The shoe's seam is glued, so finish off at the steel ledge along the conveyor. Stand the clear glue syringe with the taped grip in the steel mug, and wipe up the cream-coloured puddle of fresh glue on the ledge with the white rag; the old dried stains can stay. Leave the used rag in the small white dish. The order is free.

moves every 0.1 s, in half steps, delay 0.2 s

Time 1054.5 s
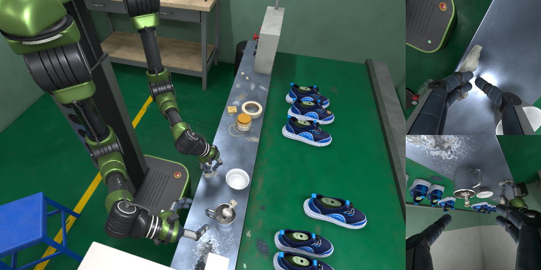C549 R491684324565557550439500579079t500451645i512548647m488548646e408675385 L507726393512599502598487513003t500511645i512491646m488491646e450673470

hold
L497502499
Lm500498501
L497502499i500494502
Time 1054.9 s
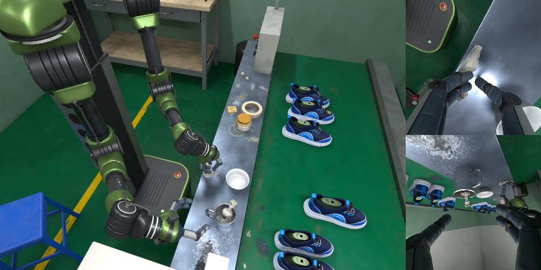C549 R491684324565557550439500579079t500451645i512548647m488548646e408675385 L507726393512599502598487513003t500511645i512491646m488490646e450673469

hold
L499502498i500494503
Li500494503
hold
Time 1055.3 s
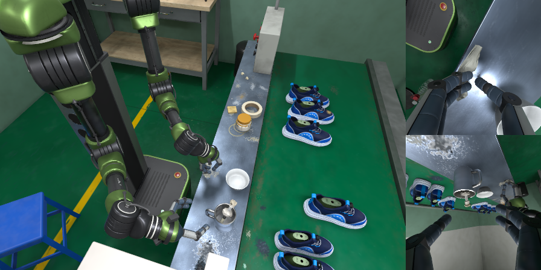C549 R491684324565557550439500579079t500451645i512548647m488548646e408675385 L507726393512599502598487513004t500511645i512490646m488490646e450673469

Lm500499501
Li500494502
hold
hold
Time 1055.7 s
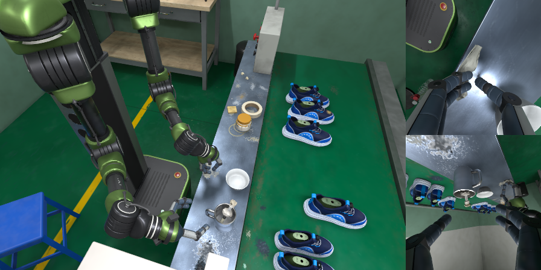C549 R491684324565557550439500579079t500451645i512548647m488548646e408675385 L507726393512599502598488513004t500511645i512490647m488490647e450673469

Li500494502
L498502501
L497502499
L499500498
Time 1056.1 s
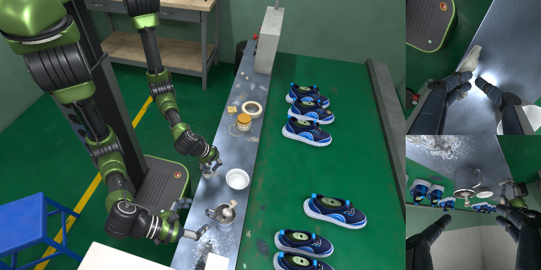C549 R491684324565557550439500579079t500451645i512548647m488548646e408675385 L507726393512599502598488513004t500511645i512490647m488490647e450673469

hold
L499502498
L499502498
hold
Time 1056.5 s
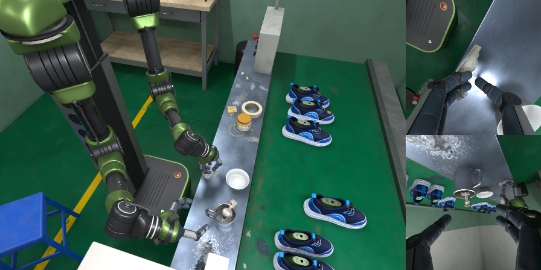C549 R491684324565557550439500579079t500451645i512548647m488548646e408675385 L507726392512599502598488513004t500511645i512489647m488490647e450673469

L502500499
hold
L502502499
L502502499i500496502
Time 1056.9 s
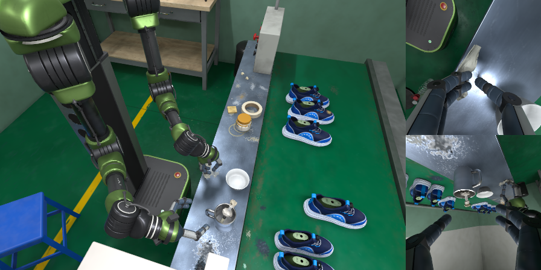C549 R491684324565557550439500579079t500451645i512548647m488548646e408675385 L507726392512599502598488513005t500511645i512489647m488490647e450673468

hold
L502500499i500497502
hold
hold
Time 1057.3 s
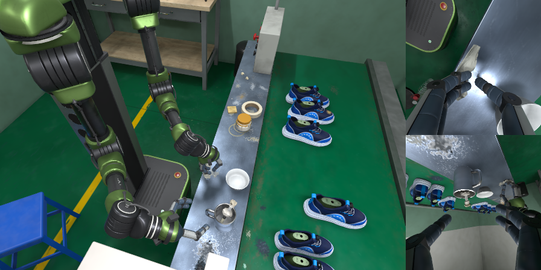C549 R491684324565557550439500579079t500451645i512548647m488548646e408675385 L507726392512599503598488513005t500511645i512488647m488490647e450673468

L503502501i500498501m500501499
hold
L503500501i500499501
L503500501
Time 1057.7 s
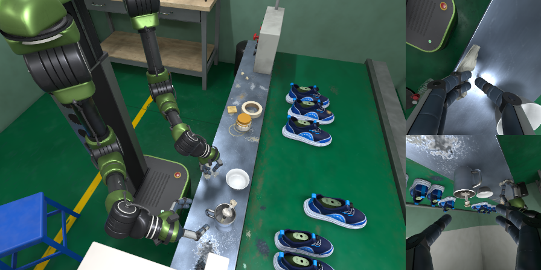C549 R491684324565557550439500579079t500451645i512548647m488548646e408675385 L507726392512599503598488513005t500511645i512488647m488490647e450673468

hold
L503502501
Li500501500
L502500503
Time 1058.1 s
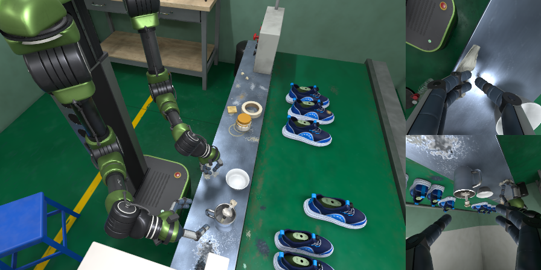C549 R491684323565557550439500579079t500451645i512548647m488548646e408675385 L508726392512599502598488513005t500511645i512488648m488490646e450673468

L502500503
L502500503
L502502503
Li500500499
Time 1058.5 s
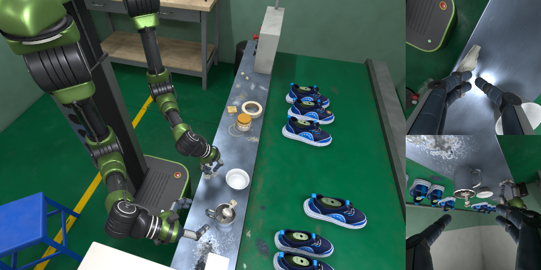C549 R491684323565557550439500579079t500451645i512548647m488548646e408675385 L508726392512599502598488514004t500511645i512489647m488490646e450673468

L502502503
hold
hold
L501500504
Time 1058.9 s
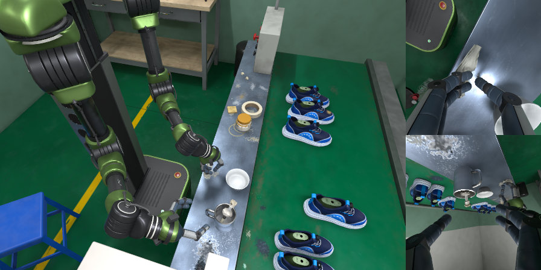C549 R491684324565557550439500579079t500451645i512548647m488548646e408675385 L508726392512599502598488514004t500511645i512490646m488490646e451673468

hold
hold
L501502504i500500501
hold
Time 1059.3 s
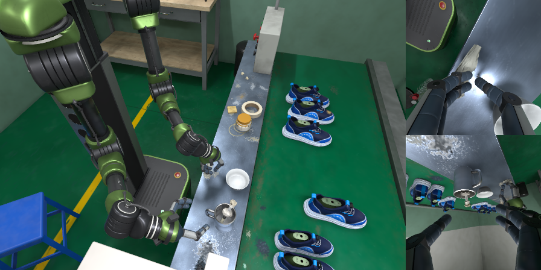C549 R491684324565557550439500579079t500451645i512548647m488548646e408675385 L508726392512599502598488514004t500511645i512490646m488490646e450673468

L499502506
hold
L499502506
hold
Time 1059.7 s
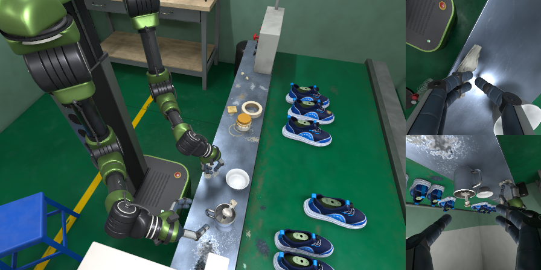C549 R491684323565557550439500579079t500451645i512548647m488548646e408675385 L509726392512599502598488514003t500511645i512491646m488490646e450673468

L499502506
Li500498501
L499500506m500499501
L499502506i500497502
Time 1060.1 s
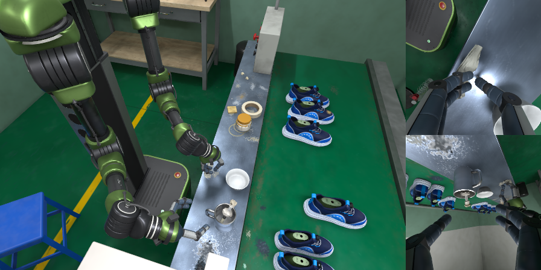C549 R491684323565557550439500579079t500451645i512548647m488548646e408675385 L508726393512599502598488514003t500511645i512492646m488491646e450673469

hold
L496502505i500497502
Li500496501
L496502505
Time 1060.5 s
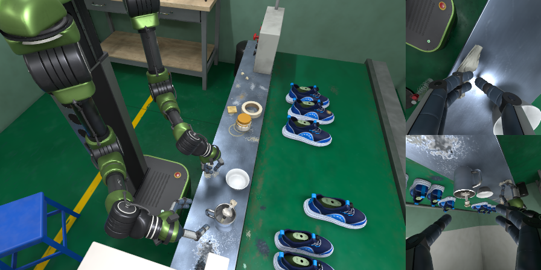C549 R491684323565557550439500579079t500451645i512548647m488548646e408675385 L509726393512599502598487514003t500511645i512491646m488490647e450673469

hold
L496502505
Li500496502m500498501
hold
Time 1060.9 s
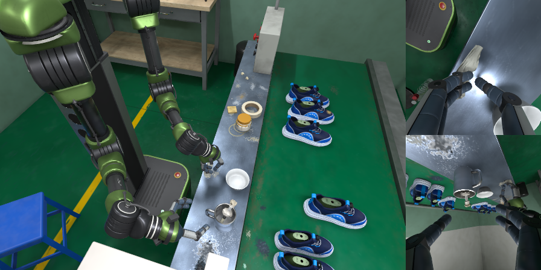C549 R491684324565557550439500579079t500451645i512548647m488548646e408675385 L508726393512599502598487514003t500511645i512491646m488491647e450673469

L495502503i500495502
hold
hold
L495504503m500497500
